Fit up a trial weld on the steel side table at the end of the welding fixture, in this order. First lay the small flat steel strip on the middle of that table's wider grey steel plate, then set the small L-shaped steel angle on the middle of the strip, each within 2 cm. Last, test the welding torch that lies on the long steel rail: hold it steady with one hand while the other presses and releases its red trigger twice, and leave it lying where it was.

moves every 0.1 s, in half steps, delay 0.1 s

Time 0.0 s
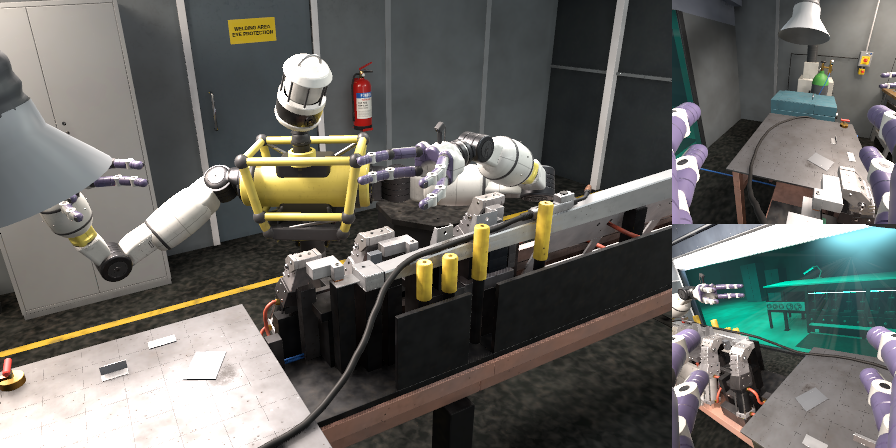C523 R331617616586507449449511415202t529383735i529616735m471616735r471384735e279718703 L535610587421507439438496579201t529617735i529383734m471383734r471617734e678661708

hold
R500496500 L500496500
R500486500e489482515 L500486500e500490498
R500472502e482466525 L500474500e500478496
R498460504e482452525 L500460502e500470494
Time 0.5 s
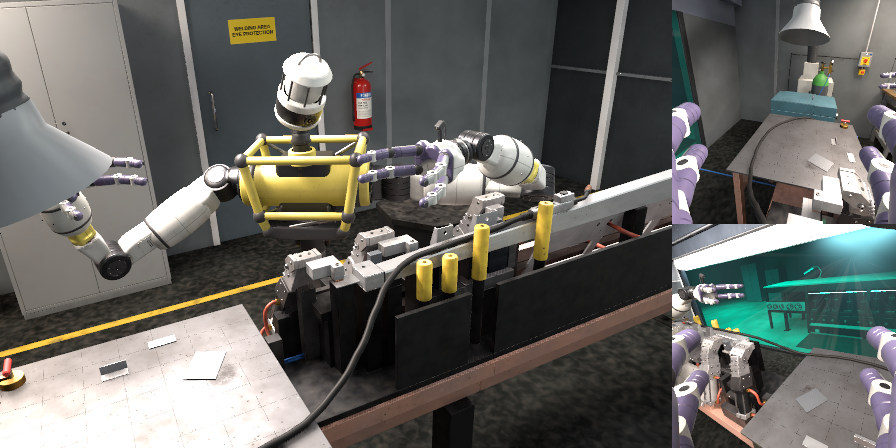C523 R331614616586507449449511415202t529383735i529616735m471616735r471384735e278717704 L535608587421507439438496579201t529617735i529383734m471383734r471617734e677661708

R500454500e483446521 L500452502e497466490
R500446498e485442517 L500448498e497464488
R498454500e489450515 L500454500e497464492
R498456500e491452513 L500452500e498462494
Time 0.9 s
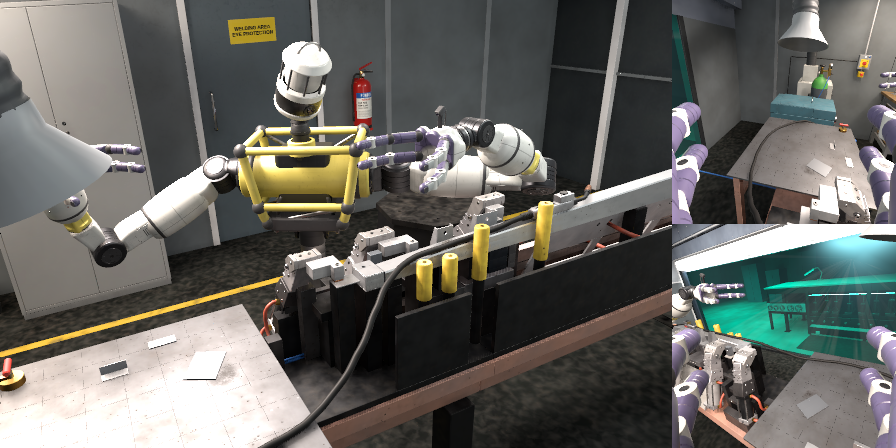C523 R331604616586507449449511415202t529383735i529616735m471616735r471384735e274705708 L535598587421507439438496579201t529617735i529383734m471383734r471617734e677654706

R500460500e495458512 L500458500e500464496
R500456500e495456510 L500458498e500462496
R500458500e495456510 L500460498e500462496
R500458500e495456510 L500456500e500462498
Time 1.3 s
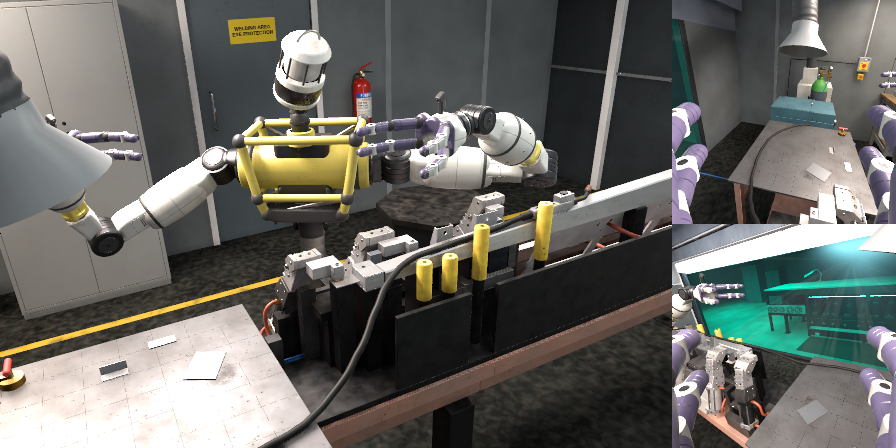C523 R331595616586507449449511415202t529383735i529616735m471616735r471384735e273695710 L535589587421507439438496579201t529617735i529383734m471383734r471617734e677646705

R500458500e495456510 L500458502e500462498
R500458500e495456508 L500456500e500462496
R500460500e495458508 L500460498e500464496
R500462500e495460508 L500462500e498468496
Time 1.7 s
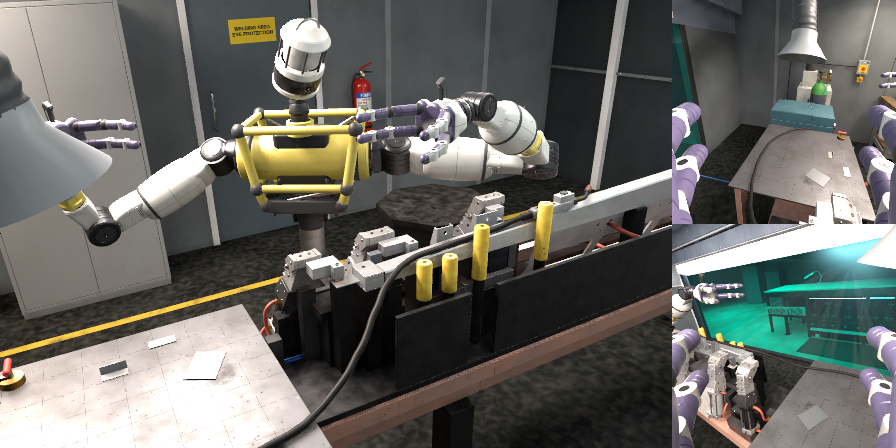C523 R331586616586507449449511415202t529383735i529616735m471616735r471384735e271685712 L535579587421507439438496579201t529617735i529383734m471383734r471617734e676638704

R500464500e495462510 L500466500e500472496
R500466500e495462512 L500466500e500470498
R500476500e497468514 L498474500e502468506
R498488500e497482512 L498486500e500484502
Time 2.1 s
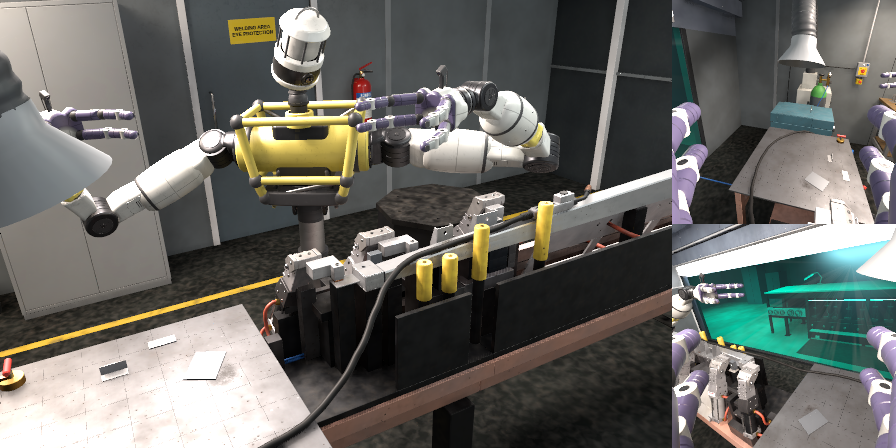C523 R331578616586507449449511415202t529383735i529616735m471616735r471384735e270676714 L535572587421507439438496579201t529617735i529383734m471383734r471617734e676631703

R498496500e497494508 Le500498500
hold
hold
hold
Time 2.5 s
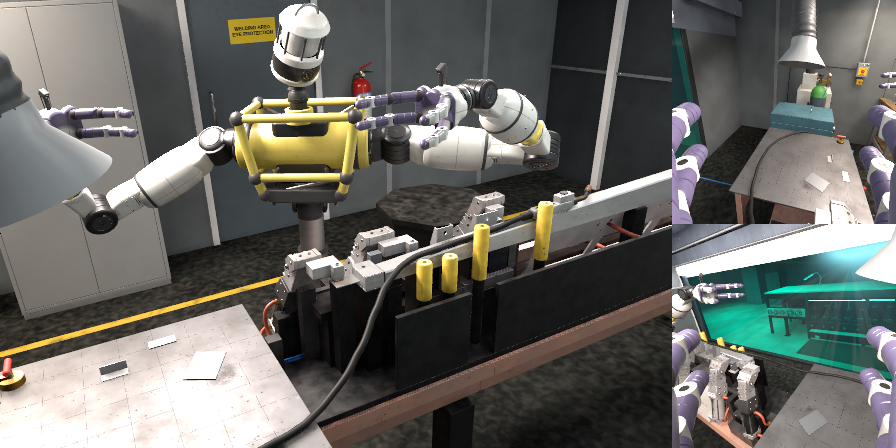C523 R331578616586507449449511415202t529383735i529616735m471616735r471384735e270674716 L535571587421507438438496578201t529617735i529383734m471383734r471617734e676629704

hold
hold
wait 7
R517502491508502501500t500502500i500498500m500498500r500502500
R535504481518504501500t500512500i500488500m500488500r500512500
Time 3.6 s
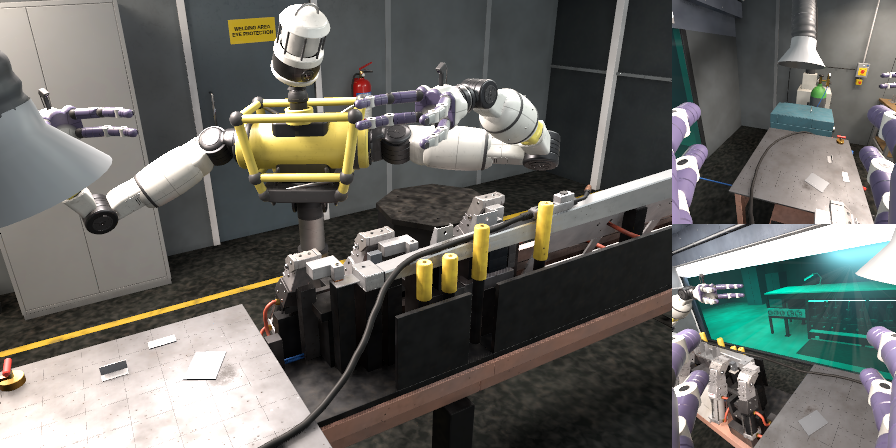C523 R331577616586507449448512415202t529383735i529616735m471616735r471384735e270674716 L535571587421507439438496579201t529617735i529383734m471383734r471617734e676629704

R554506472526504502500
R564510465532506502500t500510499i500489499m500489499r500511499
R569512461534508504500t500506500i500490500m500490500r500510500
R569510461534508504500t500505500i500489500m500489500r500511500
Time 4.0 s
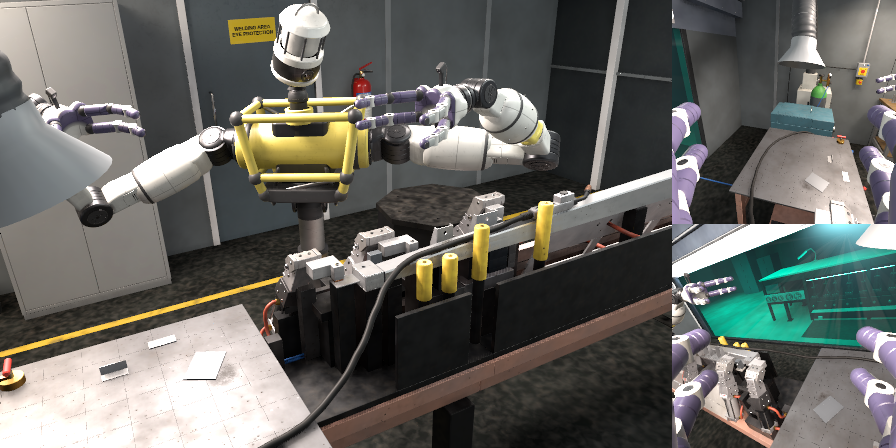C523 R343580609584520449445529421179t529397734i529602735m471602735r471398735e268665714 L535571587422507438438496578201t529617735i529383734m471383734r471617734e676629704

R569512461534508504500t500506500i500488500m500488500r500512500 L502500500
R571516461536510501500t500507500i500489500m500489500r500511500
R570520463534512502500t500508500i500489500m500489500r500511500
R564526465532512504500t500508500i500488500m500488500r500512500
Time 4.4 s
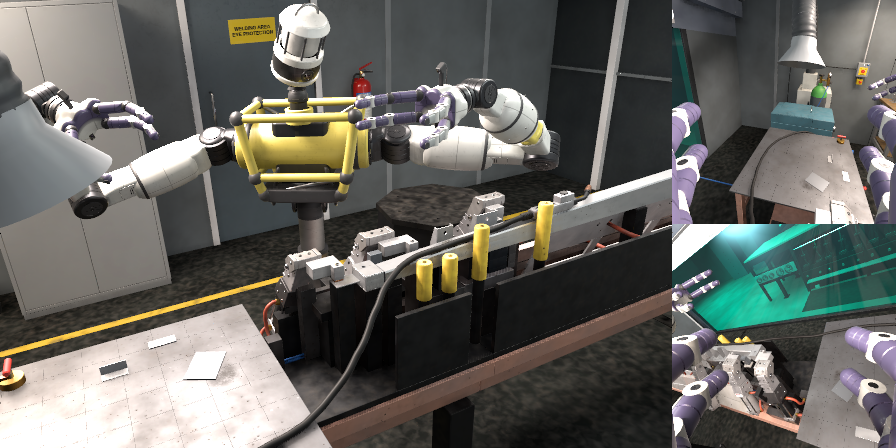C523 R358584600580535452441548435156t529406735i529587735m471587735r471413735e269653704 L535571587422507438438496578201t529617735i529383734m471383734r471617734e676629703

R558534470532514504500t500509500i500488500m500488500r500512500 L500500502
R556540468534516504500t500509500i500488500m500488500r500512500
R552546472530516506500t500509500i500488500m500488500r500512500
R548552476530516506500t500509500i500488500m500488500r500512500
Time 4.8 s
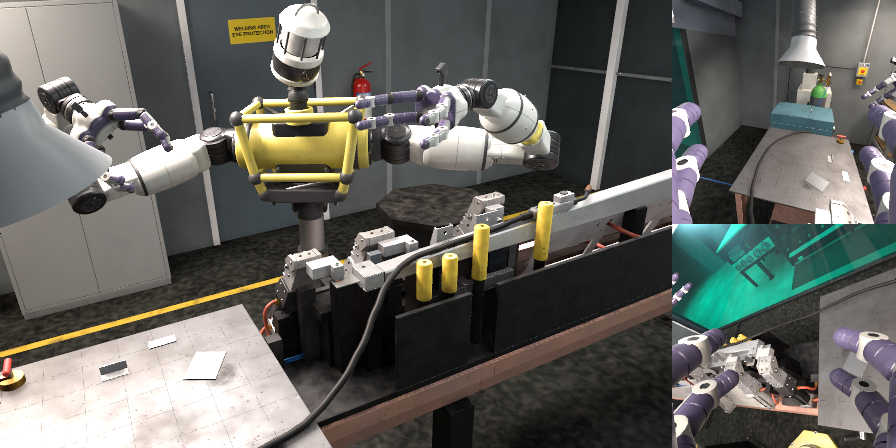C523 R370592593575549455434561456130t529417735i529572735m471572735r471428735e273645695 L535571587422507438438496578201t529617735i529383734m471383734r471617734e676629704

R545560479530518506500t500510500i500488500m500488500r500512500
R541566479529520508500t500510500i500488500m500488500r500512500
R537570481529522508500t500510500i500488500m500488500r500512500
R531574484529522508500t500511500i500488497m500488497r500512497
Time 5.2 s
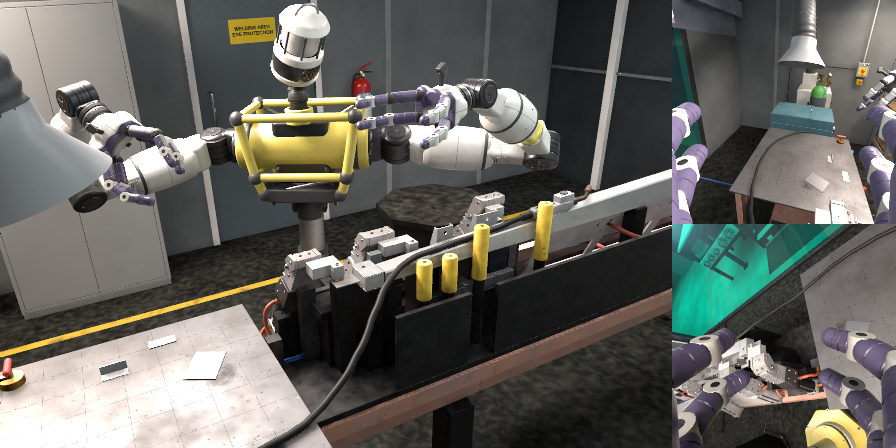C523 R379606588566563459426565480102t529430735i529558735m471558735r471442735e277641688 L535571587422507438438496578201t529617735i529383734m471383734r471617734e676629704

R527578486527524510500t500512500i500488490m500488490r500512490
R521580486525524510500t500512500i500489485m500489485r500511485
R515584491525526510500t500512500i500489480m500489480r500511480
R512586493523526508500t500512491i500496490m500496490r500504490
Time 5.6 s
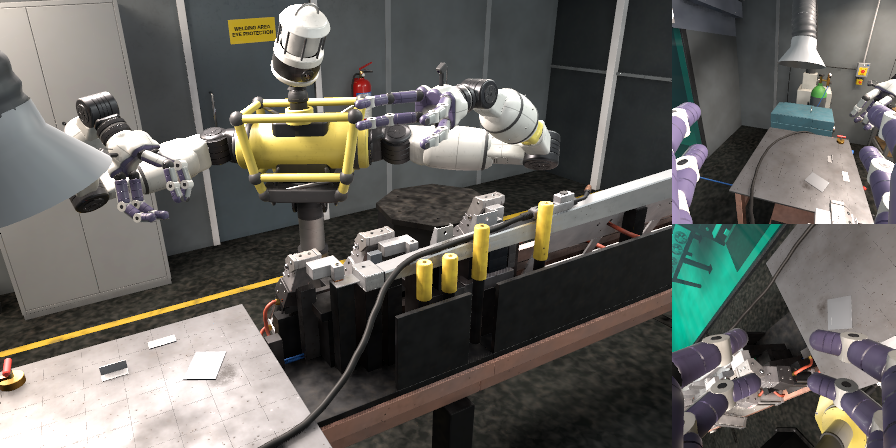C523 R383623585555575462422562508070t529445735i529541722m471541722r471459722e280640684 L535571587422507438438496578201t529617735i529383734m471383734r471617734e676629704

R506592494523528510500t500512484i500497492m500497492r500503492
R498592494521528511500t500511479e511518491
R494594496519528511500t500509492i500497497m500497497r500503497e510518493 Le500502498
R488598501519530513500t500506503i500491496m500491496r500509496
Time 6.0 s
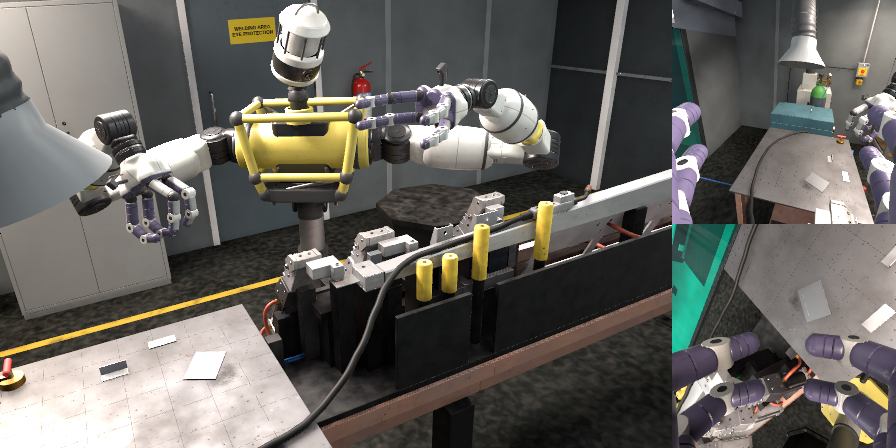C523 R384643584542584465423553534048t529462715i529536711m471536711r471464711e282642682 L535571587421507438438496578201t529617735i529383734m471383734r471617734e676629704

R482600501519530513500t500499503i500501500m500501500r500499500
R480596501517530513500t500499492r500497501
R474598504515532513500
R470600506513532513500
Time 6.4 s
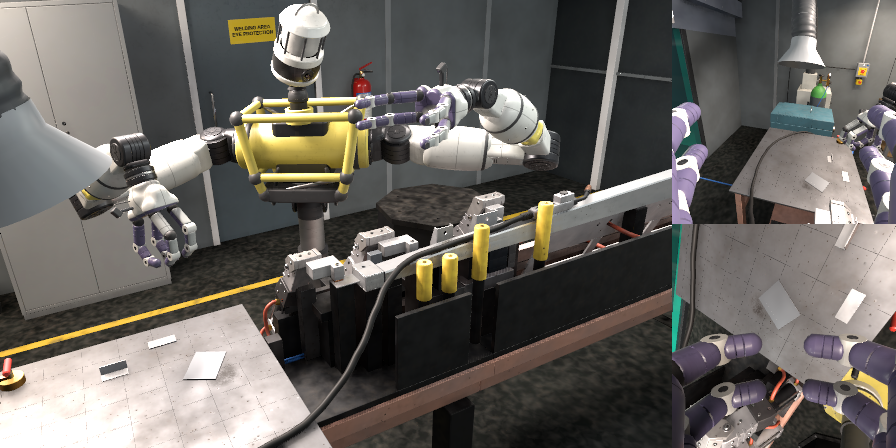C523 R379666585527591469430540559046t529464713i529535710m471535710r471465710e283646682 L535571587421507439438496579201t529617735i529383734m471383734r471617734e676629704

R467600508511532513500
R463602509511532513500
R461594509509530511500
R461586511509528511500
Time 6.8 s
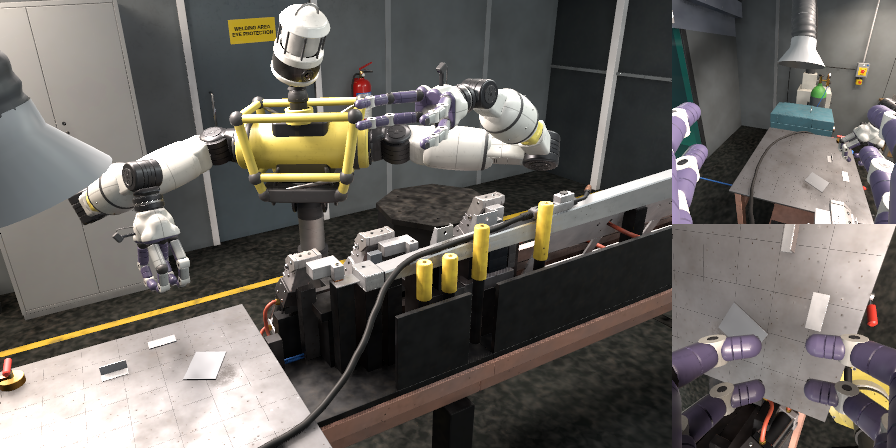C523 R371688586512595473444529577047t529464710i529536710m471536710r471464710e282652684 L535571587421507439438496578201t529617735i529383734m471383734r471617734e676629704

R465576511507524512500
R471564508507520510500
R478548506505516508500
R484534503502512506500
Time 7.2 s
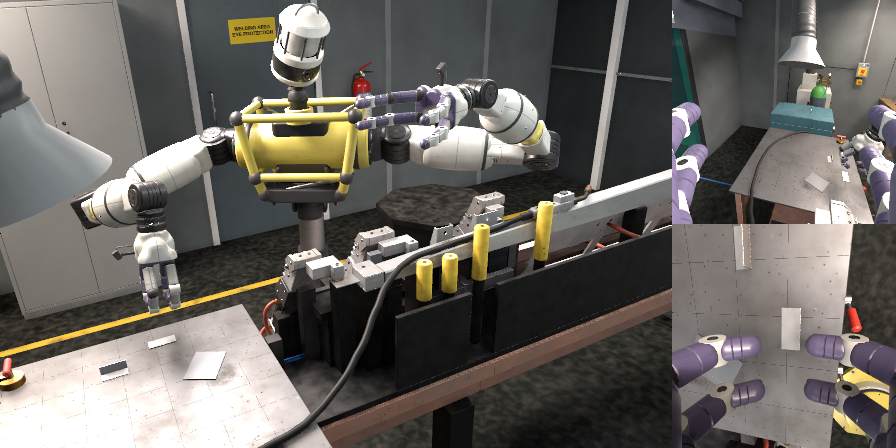C523 R363703588501597477457522588047t529464710i529536710m471536710r471464710e282657687 L535571587421507438438496578201t529617735i529383734m471383734r471617734e676629704

R492520503
hold
hold
R500498500
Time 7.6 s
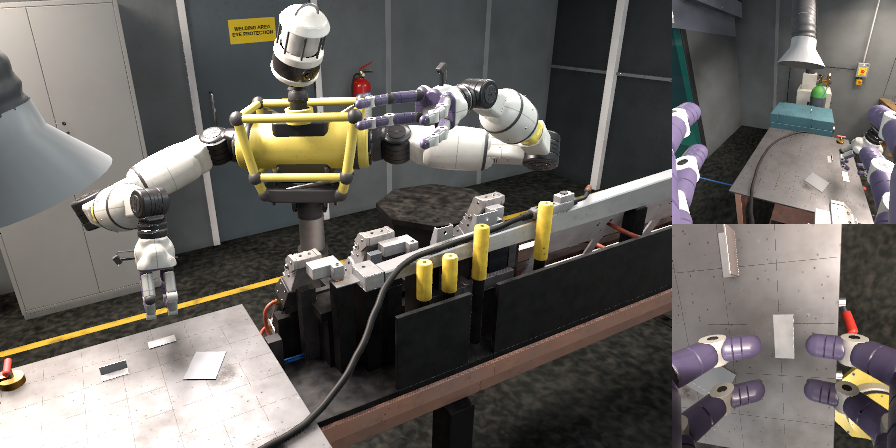C523 R361707589498597477460520589047t529464710i529536710m471536710r471464710e282659687 L535571587421507439438496579201t529617735i529383734m471383734r471617734e676629704

R500502498502500502500
R500516494508500501500
R501534488514498499500
R501554482520498499500
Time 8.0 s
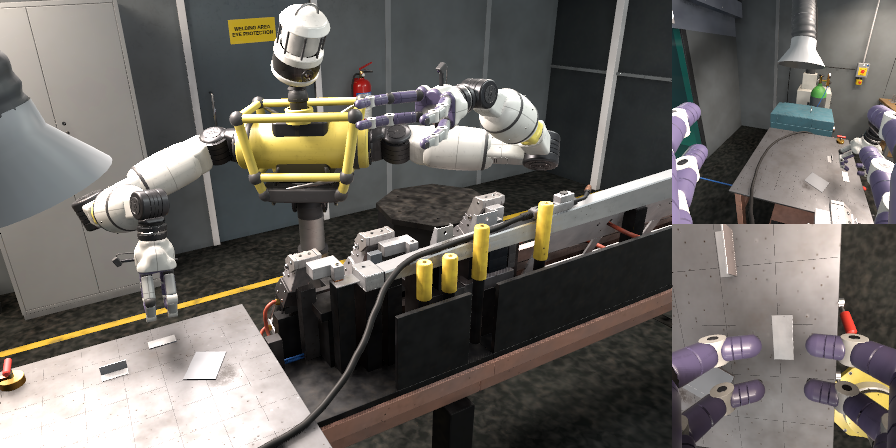C523 R361709588498598481459517590047t529464710i529536710m471536710r471464710e283659686 L535571587421507438438496578201t529617735i529383734m471383734r471617734e676629704

R499564480524498500500
R501566482522498500500
R501560484516498499500
R499550492
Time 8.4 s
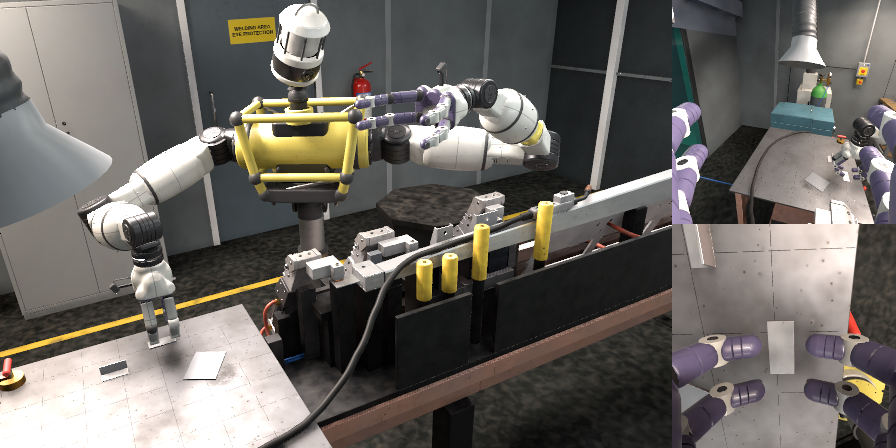C523 R361723585500600499458501591047t529464710i529536710m471536710r471464710e291662679 L535571587422507438438496578201t529617735i529383734m471383734r471617734e676629704

R500542498500500502500
R500530500
R500522500
hold
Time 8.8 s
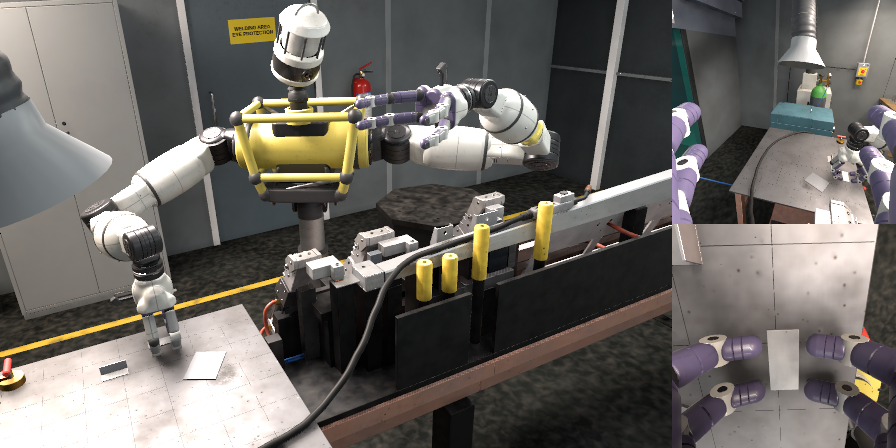C523 R361730584499600501457499591046t529464710i529536710m471536710r471465709e293665677 L535571587421507439438496579201t529617735i529383734m471383734r471617734e676629704

Rt500499501i500500501m500500501
Rr500498502
hold
Rt500499502m500500502
R500508500r500498503
R500504500i500501502
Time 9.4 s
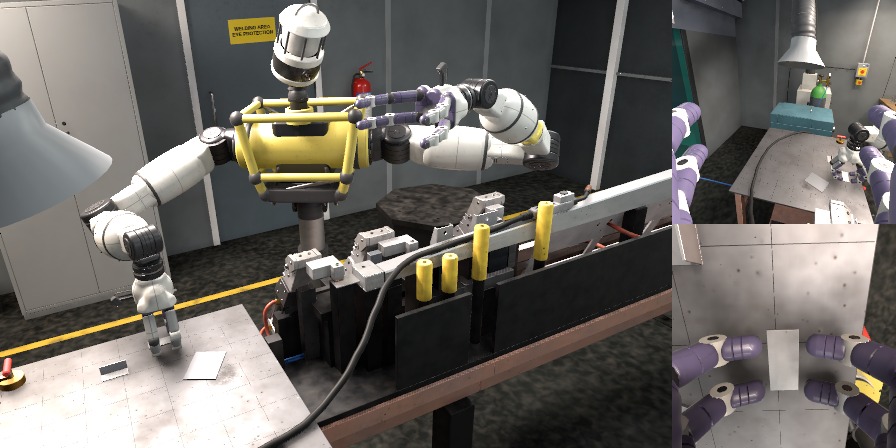C523 R361730584499600500457500590046t529464710i529536710m471536710r471465709e293665678 L535571587421507439438496579201t529617735i529383734m471383734r471617734e676629704

R500504500
Rm500501501r500497502
Rm500501501
hold
Rt500505500i500496500m500495500r500504501
R500506500500500500500r500505500
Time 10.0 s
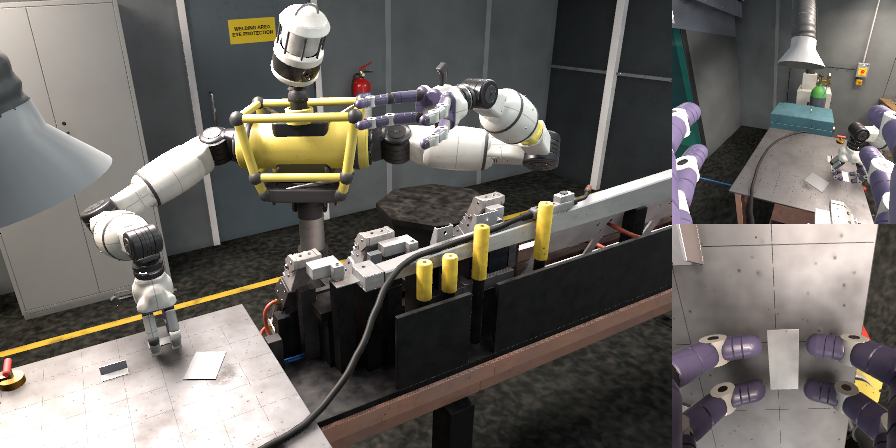C523 R361729584499600500457499590047t529464711i529536711m471536711r471465711e293665678 L535571587421507439438496579201t529617735i529383734m471383734r471617734e676629704

Rt500505500i500495500m500494500r500505500
Rt500503500i500494500m500495500r500505500
Rm500495500r500505500
Rt500502500i500495500m500495500r500505500
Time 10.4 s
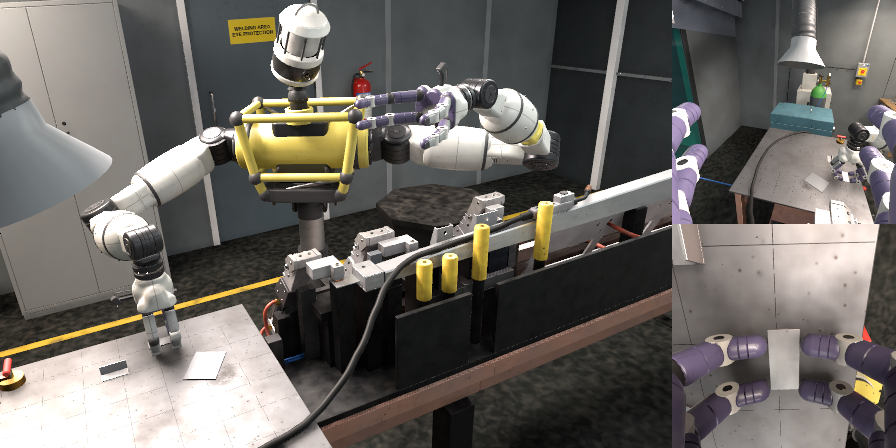C523 R361729584499600500457500590034t529470711i529530711m471529711r471471710e293665678 L535571587421507439438496579201t529617735i529383734m471383734r471617734e676629704

Rt500503500i500495500m500500501r500505500
Rt500504500i500495500m500501500r500499500
Rt500504500i500500499
Rt500501498i500496498m500496498r500503498
Rt500501498i500494497m500494498r500506498
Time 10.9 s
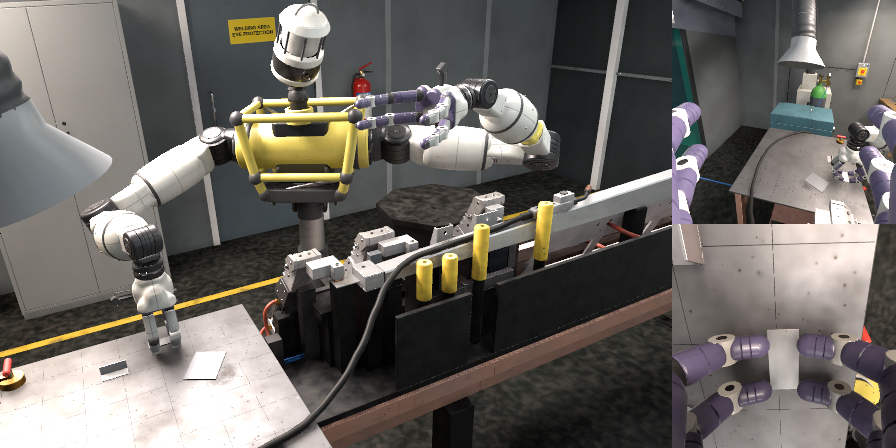C523 R361729584499600500457500590029t529472711i529527711m471528711r471472711e293665678 L535571587421507439438496579201t529617735i529383734m471383734r471617734e676629704

hold
Rr500505499
Ri500496499m500496499
hold
R500502500
R500496500
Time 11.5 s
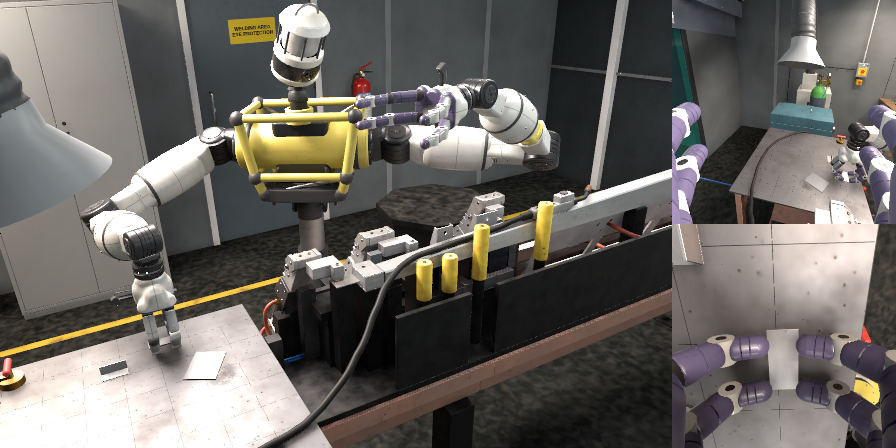C523 R361729584500600500457499590028t529472710i529526710m471526710r471473710e293665678 L535571587421507439438496579201t529617735i529383734m471383734r471617734e676629704

R500488500
R500478500t500502499r500505498
R504470498t500503499i500495498m500495498r500506497
R519472487i500494498r500507497 L500500500
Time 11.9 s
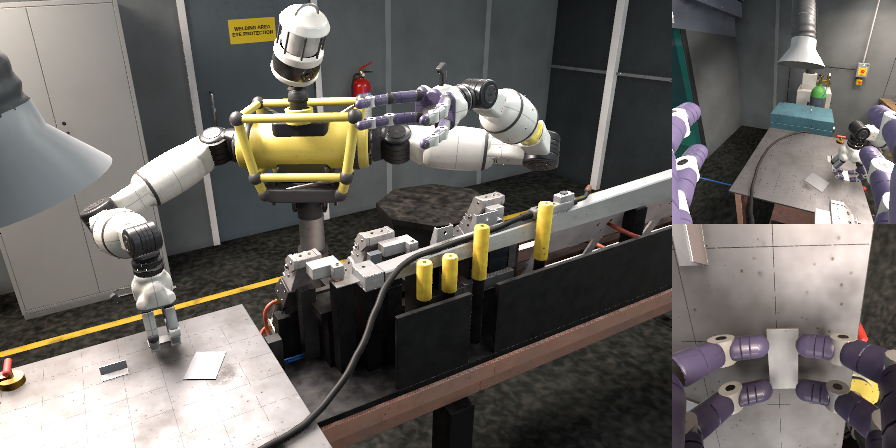C523 R361726584500600500457500590028t529472710i529525711m471526710r471473711e293664677 L535571587421507439438496579201t529617735i529383734m471383734r471617734e676629704

R538478471i500493497m500494497r500508496e529474464
R559488456t500504498m500493497e544464449
R572496447i500492496r500509496
R578500442m500492496
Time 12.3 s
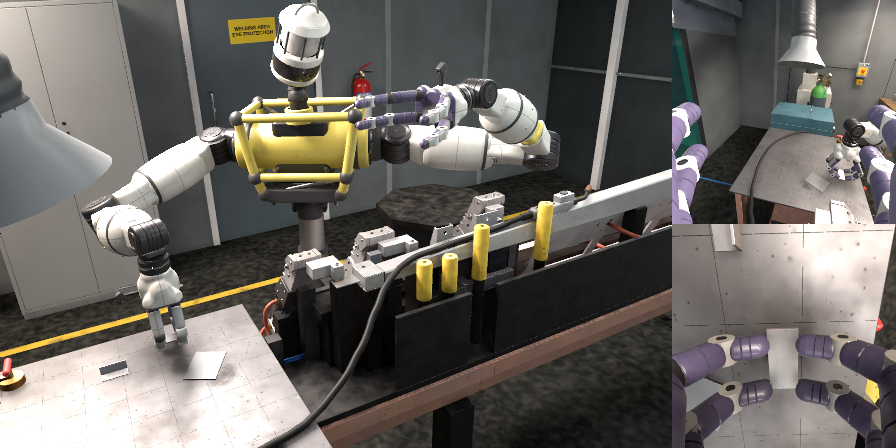C523 R371723577500600501457499590027t529472710i529525711m471526710r471473711e298659670 L535571587422507438438496578201t529617735i529383734m471383734r471617734e676629703

R576500442
R570500447
R567500451r500510495
R559500458
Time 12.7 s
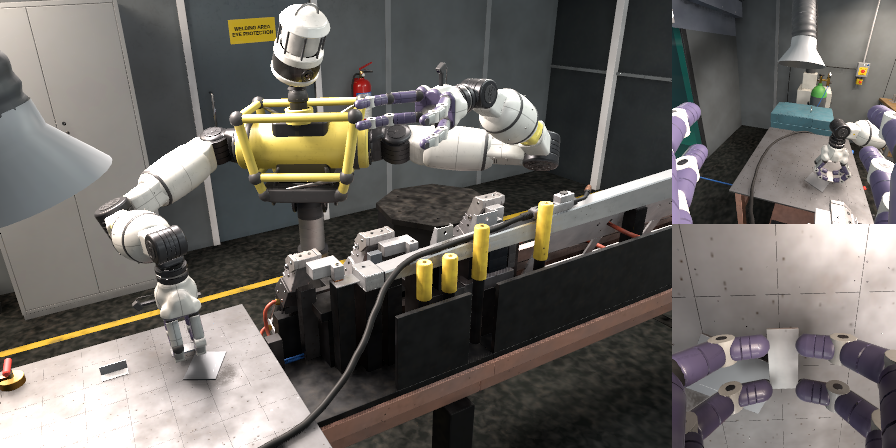C523 R386723565499600503457497590028t529472710i529525711m471526710r471473711e315657658 L535571587422507438438496578201t529617735i529383734m471383734r471617734e676629703

R552500464
R542500469
R536500471
R528500478
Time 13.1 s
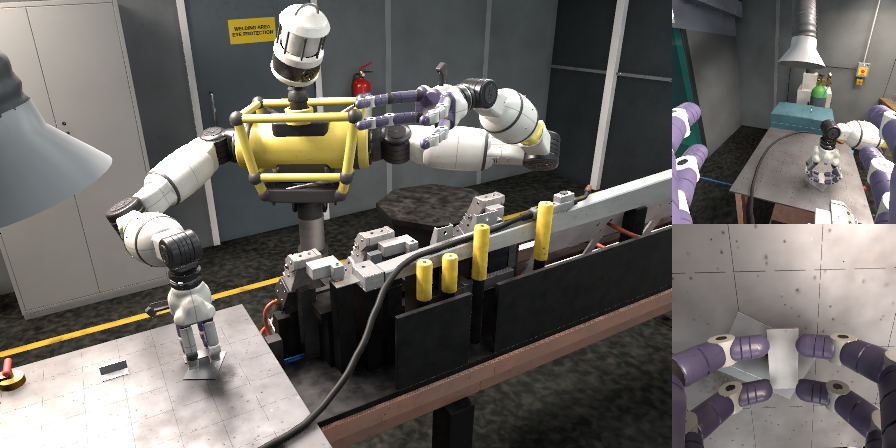C523 R396723557499600502457498590028t529472710i529525711m471526710r471473711e328655651 L535571587422507438438496578201t529617735i529383734m471383734r471617734e676629704

R521500484
R511500491
hold
hold
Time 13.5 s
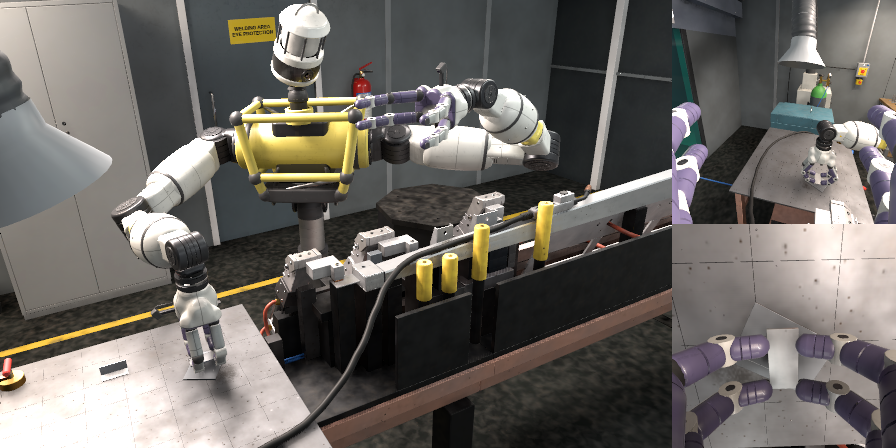C523 R400723554499600501457499590028t529472710i529525711m471526710r471473711e333654648 L535571587421507438438496578201t529617735i529383734m471383734r471617734e676629704

hold
R500514500498500498500
R502526500
R502530502498500498500
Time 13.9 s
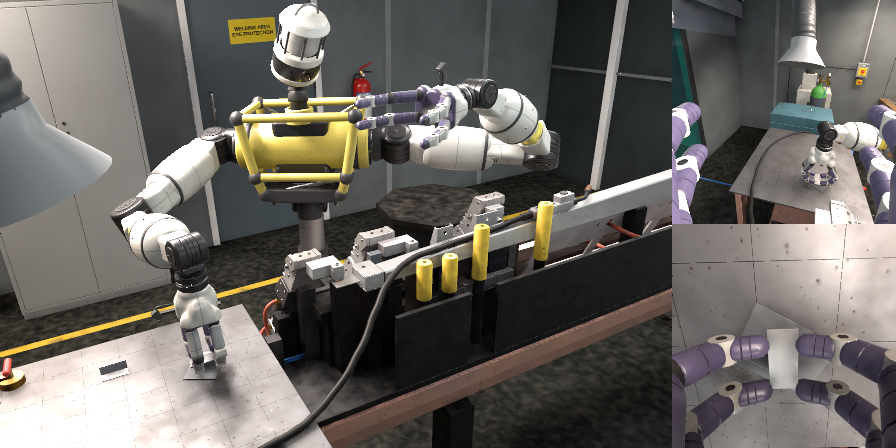C523 R400725554500600500457500590028t529472710i529525711m471526710r471473711e332655649 L535571587421507439438496579201t529617735i529383734m471383734r471617734e676629704

R502518500
R500506500
hold
hold
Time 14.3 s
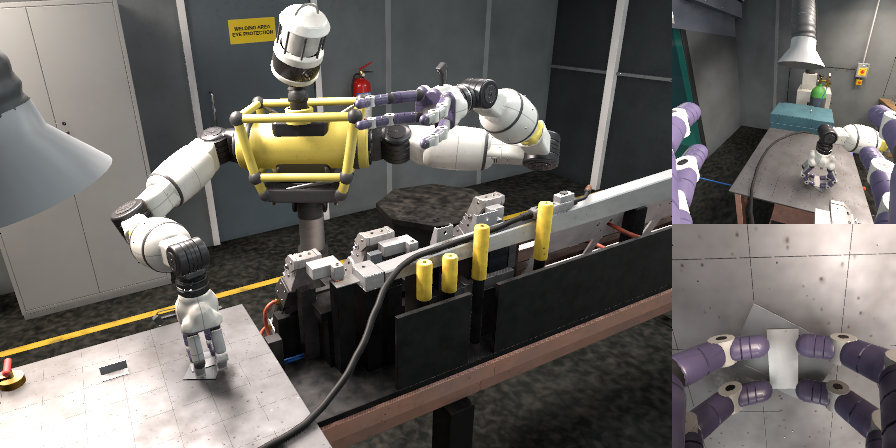C523 R401728554500600499457501590028t529472710i529525710m471526710r471473711e331657650 L535571587421507438438496578201t529617735i529383734m471383734r471617734e676629704

hold
Rt500503499i500493497m500494498r500508496
Rt500501500i500498499m500498499r500503499
Rt500499500i500501500m500501500r500499500
R500506500t500497500i500503500m500503500r500497500
Rt500494500i500506500m500506500r500494500
Rt500494500i500510500m500509500r500491500
Ri500511501m500509501r500492500
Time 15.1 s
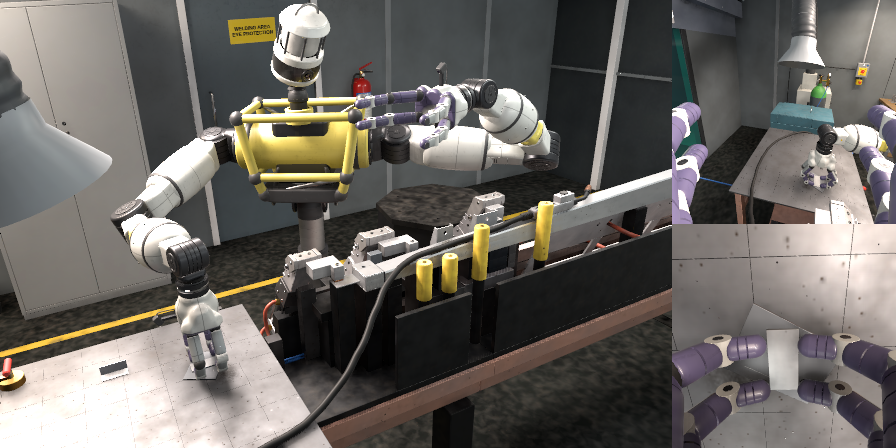C523 R401728554501600499457501590036t529468710i529529710m471530710r471470710e331657650 L535571587421507439438496579201t529617735i529383734m471383734r471617734e676629704

Ri500509501m500508501r500494500
hold
Rr500501500
Ri500502501m500502501r500502500
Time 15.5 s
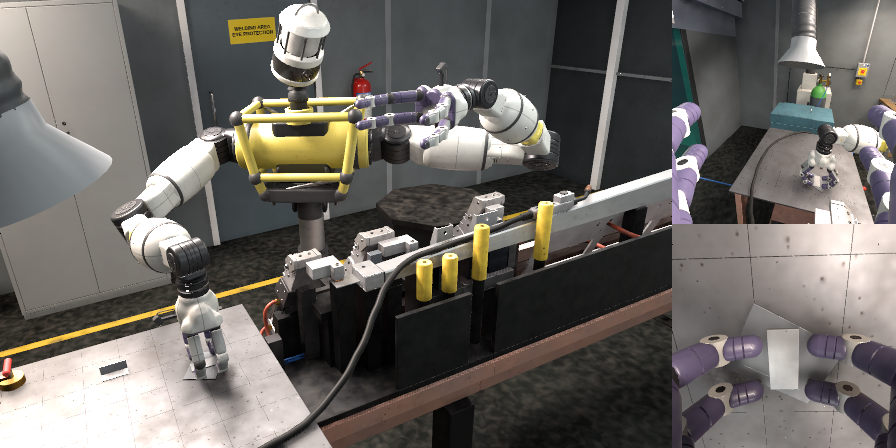C523 R401728554500600499457501590047t529465710i529538710m471537710r471464710e331657650 L535571587421507439438496579201t529617735i529383734m471383734r471617734e676629704

Ri500501501m500501501
Ri500500501m500500501
R498498500r500501500
R498480500i500499501m500500501
R496456500m500499500
R482430499500500502500i500498500m500498500
R462424497498500506500
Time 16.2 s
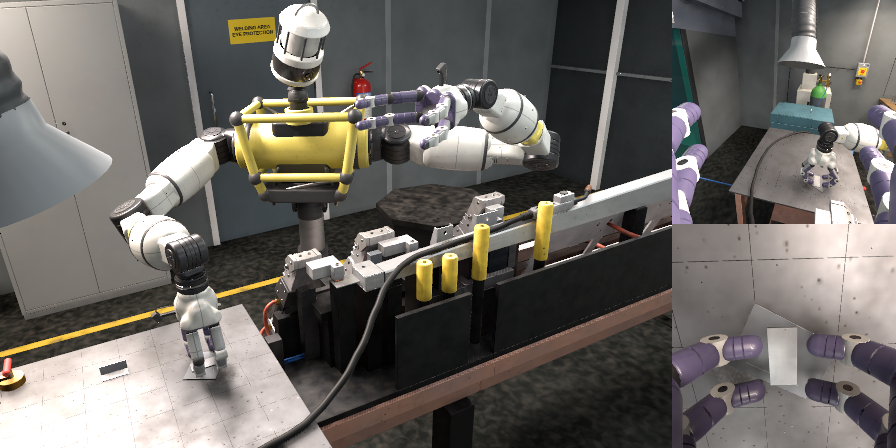C523 R400724554500600499457501590047t529465710i529537711m471537711r471465710e331655650 L535571587421507439438496579201t529617735i529383734m471383734r471617734e676629704

R431446493497500508500i500498500m500498500
R407476493497500510500
R395496492497500512500
R395498490495502514500
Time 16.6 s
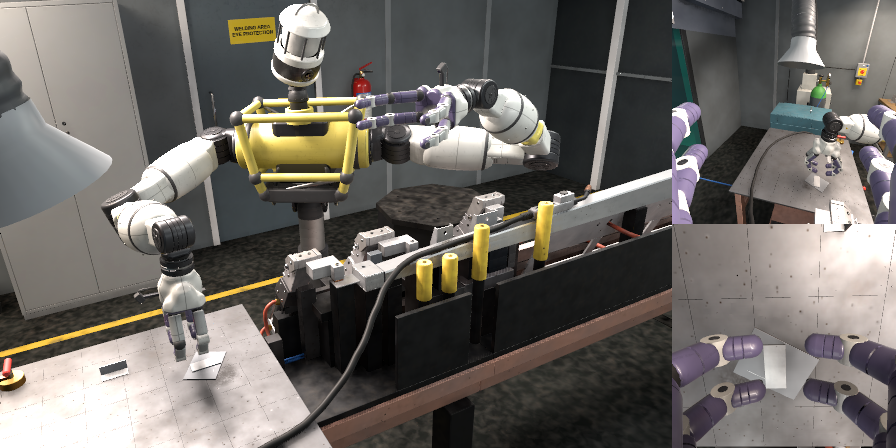C523 R387712553495600496457501590045t529465710i529535711m471535711r471465710e324648651 L535571587421507439438496579201t529617735i529383734m471383734r471617734e676629704

R397496491495502514500
R395498494495502514500e458496523
R393500492495502514500
R395500492495502514500
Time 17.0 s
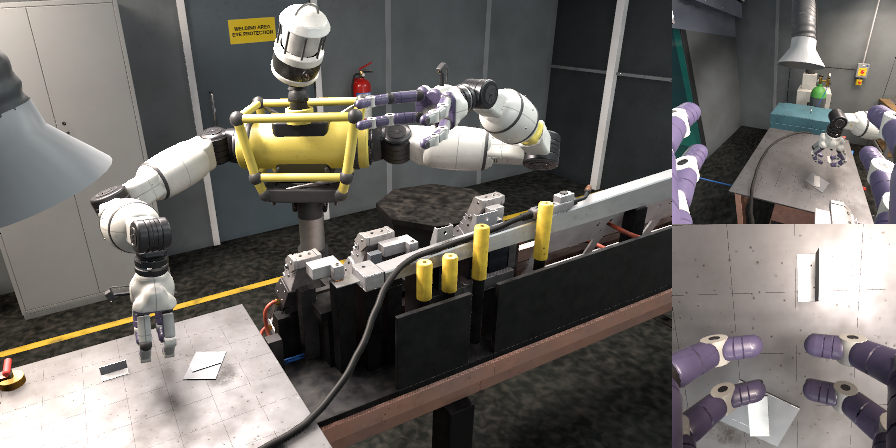C523 R364712551485599492458501591044t529465710i529535711m471535711r471465710e314646656 L535571587421507439438496579201t529617735i529383734m471383734r471617734e676629704

R405496491493500513500
R411496492493500513500
R425498495495500510500
R435500495497502510500
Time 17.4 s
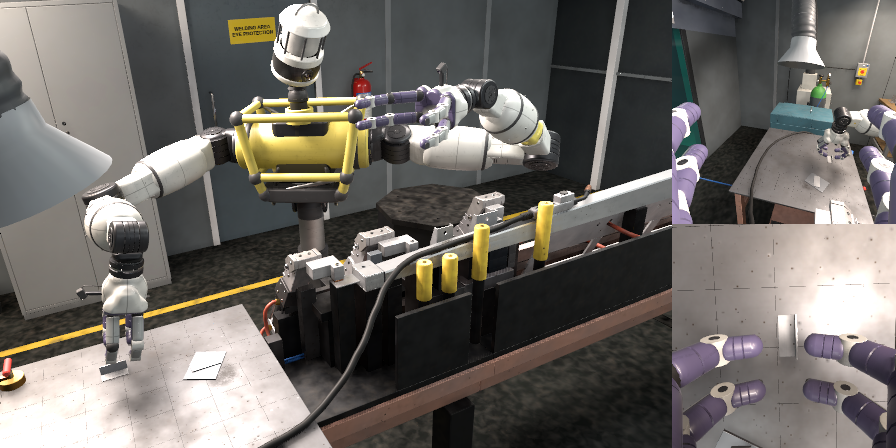C523 R343711550477597488458501591044t529465710i529535711m471535711r471465710e305644662 L535571587421507439438496579201t529617735i529383734m471383734r471617734e676629704

R454498495497502508500
R468498496496500506500
R482498499
hold
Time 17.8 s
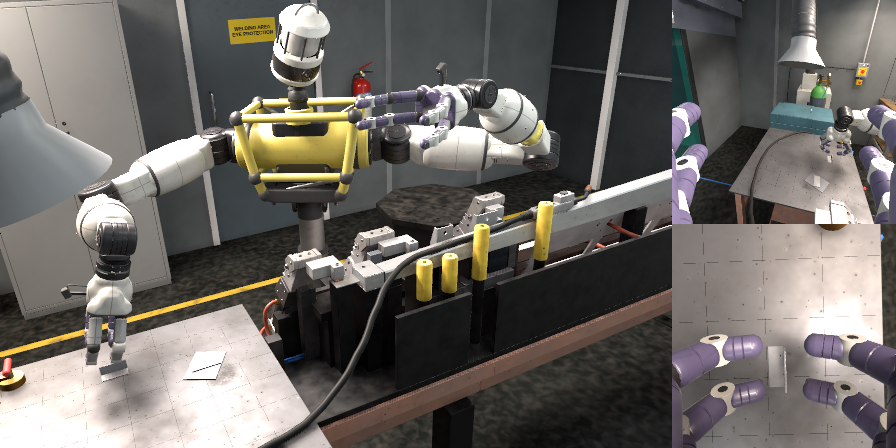C523 R331711549472595486458501591044t529465710i529535711m471535711r471465710e301643664 L535571587421507439438496579201t529617735i529383734m471383734r471617734e676629704

hold
hold
R498522496500500502500t500510501i500495500m500495500r500510501
R494544494502498502500t500510501
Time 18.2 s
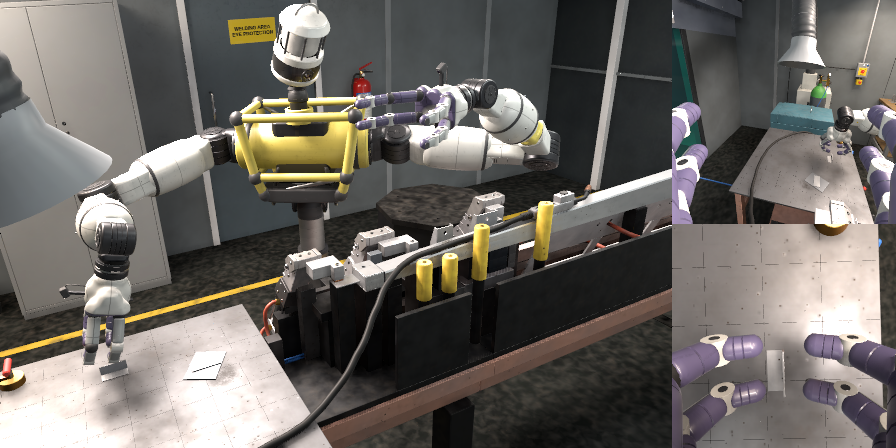C523 R330711549471595486458501591044t529465710i529535711m471535711r471465710e300643665 L535571587421507439438496579201t529617735i529383734m471383734r471617734e676629704

R494558494t500503500i500495500m500495500r500505500
R496554496500498502500t500501500i500495500m500495500r500503500
R498542500i500495500m500495500
R500526500t500502500m500496500r500502500
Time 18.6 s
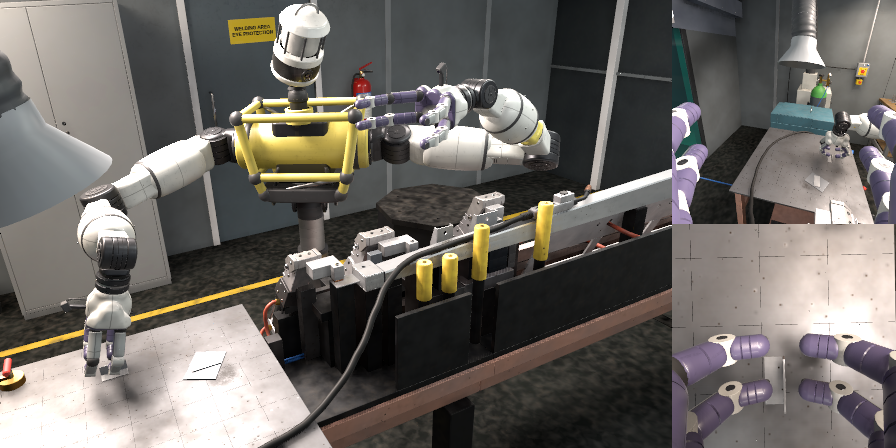C523 R329722548470595487458499591031t529472711i529529711m471529711r471473711e302647664 L535571587421507439438496579201t529617735i529383734m471383734r471617734e676629704

R500514500t500500499i500498499m500498499r500503499
R500506500t500502498i500495498m500495498r500505498
Rt500500499i500498499m500498499r500502499
Rt500502500i500496499m500496499r500503499
